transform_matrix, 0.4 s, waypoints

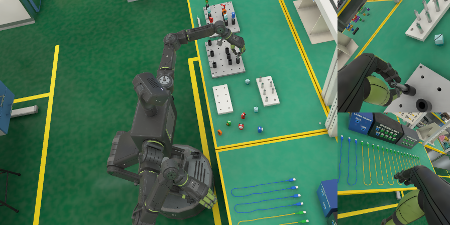R 317 -401 332, 0 0 -100, 94 -34 0, 96, tips 15 -12 123, 21 106 124, 4 106 125, -13 107 122, -28 104 102. L 417 589 99, 0 0 -100, -99 14 0, 6, tips 15 -36 124, 24 -58 126, 6 -56 125, -10 -41 60, -22 -41 54. Camera 519 -871 1750, -24 51 -83, 97 15 -19
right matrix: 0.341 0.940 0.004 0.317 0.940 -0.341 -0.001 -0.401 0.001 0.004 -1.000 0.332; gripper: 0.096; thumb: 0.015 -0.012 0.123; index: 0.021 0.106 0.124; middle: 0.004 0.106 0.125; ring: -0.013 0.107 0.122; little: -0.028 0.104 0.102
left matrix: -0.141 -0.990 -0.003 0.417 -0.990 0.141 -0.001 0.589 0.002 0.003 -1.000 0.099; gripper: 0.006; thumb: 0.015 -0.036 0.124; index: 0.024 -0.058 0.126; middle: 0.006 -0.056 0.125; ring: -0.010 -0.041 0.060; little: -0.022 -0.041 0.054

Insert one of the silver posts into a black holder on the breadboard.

right matrix: 0.341 0.940 0.004 0.317 0.940 -0.341 0.000 -0.401 0.002 0.004 -1.000 0.332
left matrix: -0.140 -0.990 -0.003 0.416 -0.990 0.140 0.000 0.589 0.001 0.003 -1.000 0.092; gripper: 0.000; thumb: 0.016 -0.040 0.123; index: 0.023 -0.055 0.124; middle: 0.006 -0.054 0.124; ring: -0.011 -0.042 0.060; little: -0.021 -0.040 0.054
